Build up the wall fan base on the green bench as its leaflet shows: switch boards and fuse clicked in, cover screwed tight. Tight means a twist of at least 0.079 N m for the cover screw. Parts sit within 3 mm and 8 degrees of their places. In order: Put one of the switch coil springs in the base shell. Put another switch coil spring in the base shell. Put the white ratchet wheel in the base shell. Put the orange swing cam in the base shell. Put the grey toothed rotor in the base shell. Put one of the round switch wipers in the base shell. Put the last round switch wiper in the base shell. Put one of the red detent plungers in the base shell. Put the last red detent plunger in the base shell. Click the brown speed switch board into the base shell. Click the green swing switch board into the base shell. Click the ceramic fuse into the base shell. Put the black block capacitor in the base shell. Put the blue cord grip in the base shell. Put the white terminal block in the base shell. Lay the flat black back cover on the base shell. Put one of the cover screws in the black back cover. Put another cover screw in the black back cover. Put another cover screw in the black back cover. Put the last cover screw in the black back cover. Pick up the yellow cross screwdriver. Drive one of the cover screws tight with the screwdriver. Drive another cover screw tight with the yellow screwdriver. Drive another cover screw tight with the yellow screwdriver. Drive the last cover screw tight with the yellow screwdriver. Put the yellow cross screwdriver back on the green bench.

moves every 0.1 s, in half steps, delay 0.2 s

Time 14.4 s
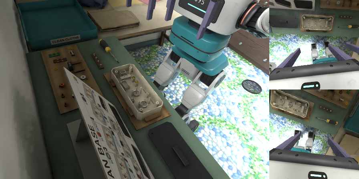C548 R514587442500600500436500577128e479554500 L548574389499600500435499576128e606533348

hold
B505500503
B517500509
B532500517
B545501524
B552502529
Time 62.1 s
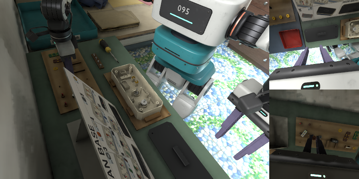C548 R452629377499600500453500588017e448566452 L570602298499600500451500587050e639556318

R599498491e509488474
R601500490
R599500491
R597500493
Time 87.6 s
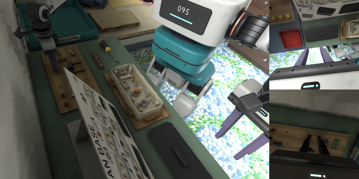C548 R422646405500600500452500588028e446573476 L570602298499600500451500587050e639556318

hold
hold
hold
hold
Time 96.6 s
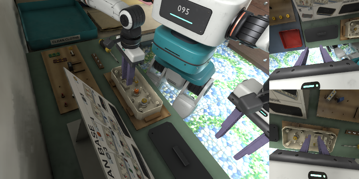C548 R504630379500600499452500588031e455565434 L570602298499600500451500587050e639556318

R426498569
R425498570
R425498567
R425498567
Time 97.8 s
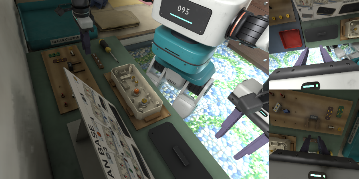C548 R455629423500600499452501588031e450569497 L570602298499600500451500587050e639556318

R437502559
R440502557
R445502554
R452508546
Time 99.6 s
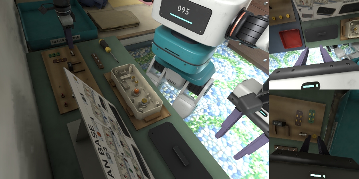C548 R430642446499600500452500588031e460572515 L570602298499600500451500587050e639556318

R498510501
R497510500
R499512498
R500510500
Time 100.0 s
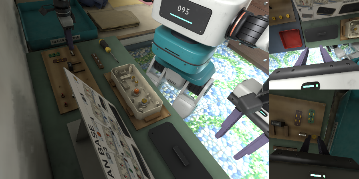C548 R429643447500600500452500588031e460572515 L570602298499600500451500587050e639556318

R500506500
R500504500
hold
R500502500
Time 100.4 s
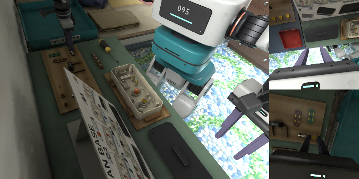C548 R429645446499600500452500588031e460572515 L570602298499600500451500587050e639556318

R500502500
R500502500
R500502500
hold
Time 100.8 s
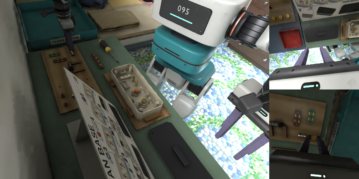C548 R429646446500600500452500588031e460572515 L570602298499600500451500587050e639556318

R500502500
R500504500
R500500500
hold
hold
hold
hold
hold
R500500500500500500469
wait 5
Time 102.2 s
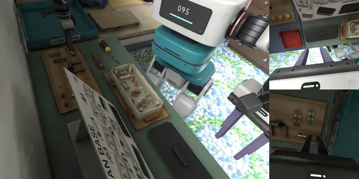C548 R429646446500600500452500588020e460572515 L570602298499600500451500587050e639556318

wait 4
R500496500
R502488499
R502476499
R500468500
R500458500
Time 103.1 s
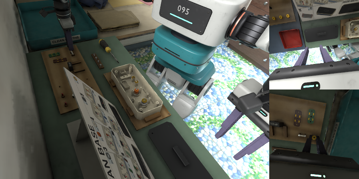C548 R429645446499600500452500588020e460572515 L570602298499600500451500587050e639556318

R502450499
R513450491
R527456479
R542474463
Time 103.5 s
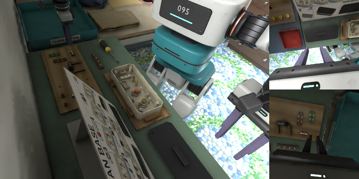C548 R429636446499600500452500588020e460571515 L570602298499600500451500587050e639556318

R556494451
R563500444
R568498440
R573500437
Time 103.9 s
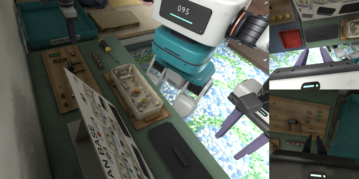C548 R438630439499600500452499588020e457571511 L570602298500600500451500587050e639556318

R576502434e473494441 Le500500500
R579500432
R579498432
R579500432
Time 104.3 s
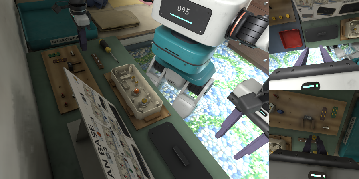C548 R454630425499600501452499588020e451570499 L570602298500600500451500587050e639556318

R579500432
R579500435
R579502435e495490406
R576502434e501490404
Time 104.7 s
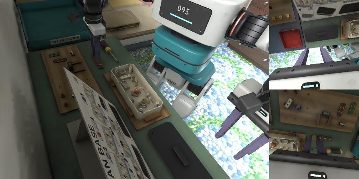C548 R472629410499600501452499588020e446570480 L570602298500600500451500587050e639556318

R575498433
R573500437
R571500441
R569500445499500498500
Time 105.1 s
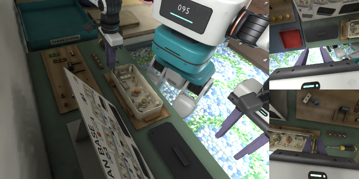C548 R489629395499600501452499588020e447569457 L570602298499600500451500587050e639555318

R565500447
R560500453
R553502458
R546504461
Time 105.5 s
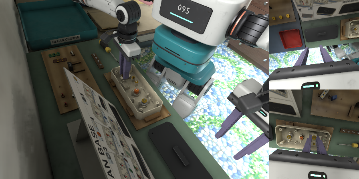C548 R504629383500600501453499588020e453568438 L570602298500600500451500587050e639555318

R539506465
R527516476
R514524488
R505520497
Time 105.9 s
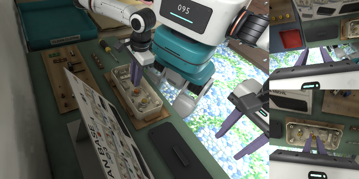C548 R515630374500600501453499588020e460569426 L570602298500600500451500587050e639555318

R502514499
Re498496501 Le501500502
hold
hold
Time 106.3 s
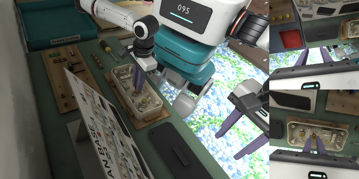C548 R517635372500600500453500588020e461571424 L570602298499600500451500587050e639555318

hold
R498500501
R498502501
R498506501
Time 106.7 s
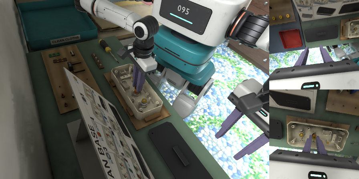C548 R517635372500600500453500588020e461570424 L570602298499600500451500587050e639555318

R498506501
R498504501
R500504500
R501506502
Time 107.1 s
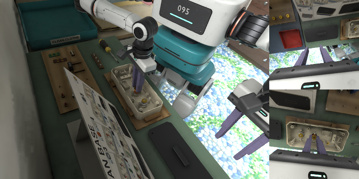C548 R516636373500600500453500588020e461570424 L570602298499600500451500587050e639555318

R501506502
R500506500
hold
R500500500
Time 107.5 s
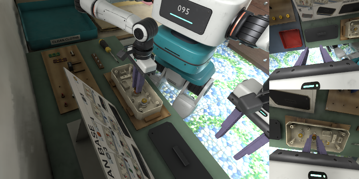C548 R517637373500600500452500588020e461571424 L570602298499600500451500587050e639555318

hold
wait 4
R498500501
hold
hold
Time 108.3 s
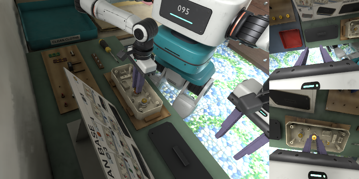C548 R517637373500600500452500588020e461571424 L570602298499600500451500587050e639555318

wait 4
R500502500
hold
R500504500
hold
hold
R500504500
hold
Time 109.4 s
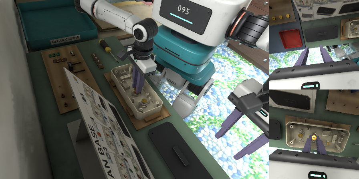C548 R517637373500600500452500588020e461571424 L570602298499600500451500587050e639555318

R498504501
R498504501
hold
R498504501
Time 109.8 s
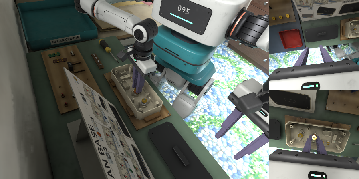C548 R517637373500600500452500588020e461571424 L570602298499600500451500587050e639555318

R498504501
hold
hold
hold
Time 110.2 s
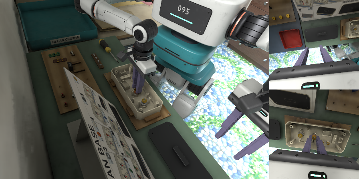C548 R517638373500600500452500588020e460572424 L570602298499600500451500587050e639555318

R498502501500500500515
R498502501500500500505
hold
hold
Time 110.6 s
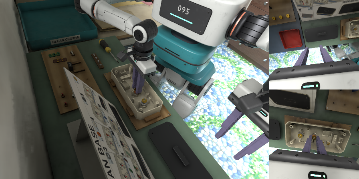C548 R517638373500600500452500588020e460572425 L570602298499600500451500587050e639555318

hold
hold
R500500500500500500505
hold
hold
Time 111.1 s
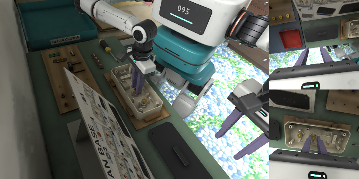C548 R516638373500600500452500588025e460572425 L570602298499600500451500587050e639555318

hold
hold
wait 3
R502492499500500500503
R500484500500500500497
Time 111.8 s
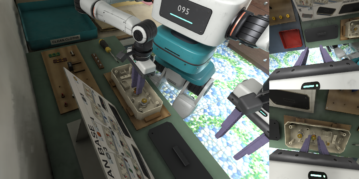C548 R516638373500600500453500588030e460572425 L570602298499600500451500587050e639555318

R497474500
R492466499500500500495
R472468498500500500505
R449476497
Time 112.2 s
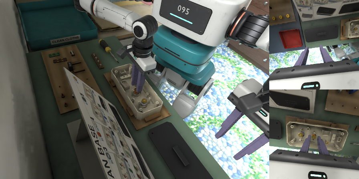C548 R516634373500600500452500588025e460570425 L570602298499600500451500587050e639555318

R431488492
R423496488500500500497
R418500487
R410500487500500500496
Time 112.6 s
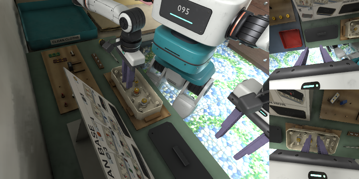C548 R504629372500600500452500588025e457568430 L570602298499600500451500587050e639555318

R405502486500500500506
R403502487
R403500490
R404496489500500503497
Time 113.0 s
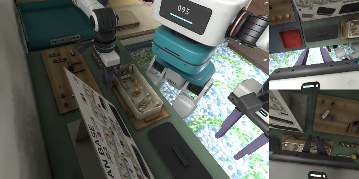C548 R481630368501600500452500588021e452569438 L570602298499600500451500587050e639555318

R406498488500500503507
R407500490
R410502490
R415504491
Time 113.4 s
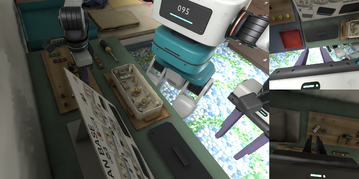C548 R463629366501600500452500588018e452569440 L570602298499600500451500587050e639555318

R427510490
R443520491
R467532494498500501503
R486538498
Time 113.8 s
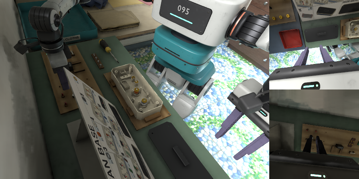C548 R445631364501600500452500588018e452569439 L570602298499600500451500587050e639555318

R497530500500500503496
R500518500
R500508500
hold
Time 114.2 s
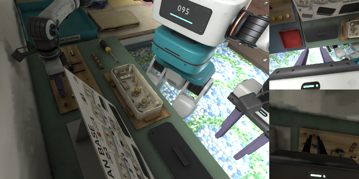C548 R442638364500600500452500588020e452572438 L570602298499600500451500587050e639555318

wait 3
R500502500
R499506498
R497510500
R498510501
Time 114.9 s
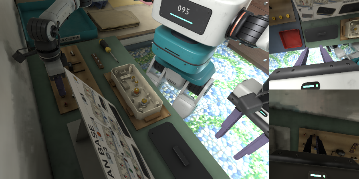C548 R442638364500600500452500588017e452573439 L570602298499600500451500587050e639555318

R500510500
R500510500
R499510498
R500506500
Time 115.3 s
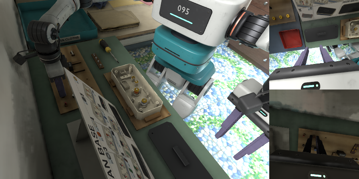C548 R442641364500600500452500588017e452574439 L570602298499600500451500587050e639555318

R500504500
R498504501
hold
hold
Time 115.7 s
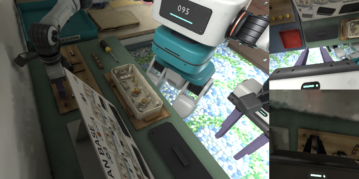C548 R442642364500600500452500588017e452574438 L570602298499600500451500587050e639555318

hold
R500500500500500500483
hold
hold
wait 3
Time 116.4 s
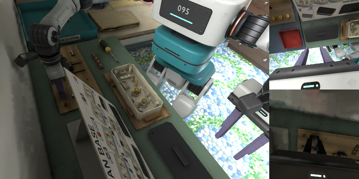C548 R442643364500600500452500588007e452574439 L570602298499600500451500587050e639555318

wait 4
R500492500
R500484500
R500470500
R500458500
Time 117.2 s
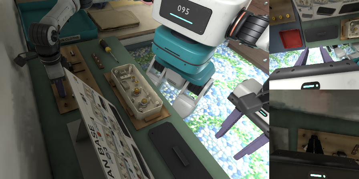C548 R442641364500600500452500588005e452574439 L570602298499600500451500587050e639555318

R504444499
R514440500
R542456500
R569476498
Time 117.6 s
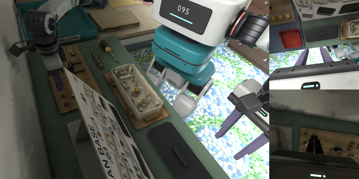C548 R442631364499600499452500588005e452570439 L570602298499600500451500587050e639555318

R585492496
R593500493
R599502494
R603502496500500497500e509494481
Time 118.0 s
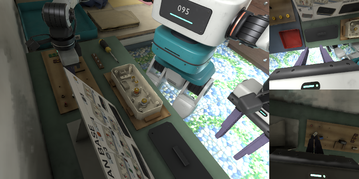C548 R458626363499600499452500588005e452567439 L570602298500600500451500587050e639555318

R603500496
R599498494
R597500495
R597500495
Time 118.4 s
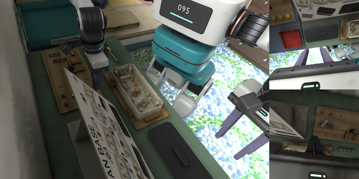C548 R480627362499600500452500588005e455566434 L570602298500600500451500587050e639555318

R591498494
R585500496
R574508497
R562518498
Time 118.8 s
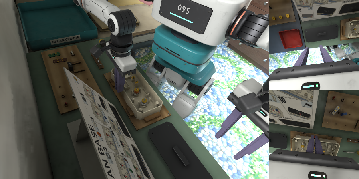C548 R501626361500600500452500588005e460566426 L570602298500600500451500587050e639555318

R539532500
R517538500
R506532501
R501520502
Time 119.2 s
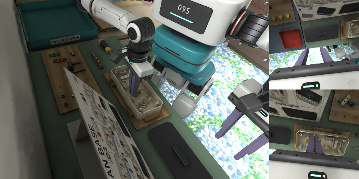C548 R512632361500600500452500588005e464568420 L570602298499600500451500587050e639555318

hold
R500502500
hold
hold
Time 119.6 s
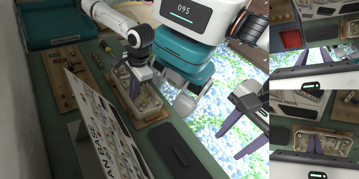C548 R513635361500600500452500588005e464571420 L570602298499600500451500587050e639555318

R501502502
R502502503
R501504502
R500504500
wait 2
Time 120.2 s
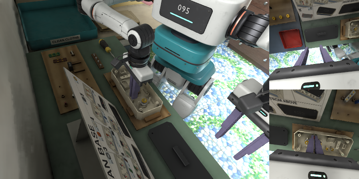C548 R513636361500600500452500588005e464571420 L570602298499600500451500587050e639555318

hold
hold
R501500502
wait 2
R500502500
R500504500
hold
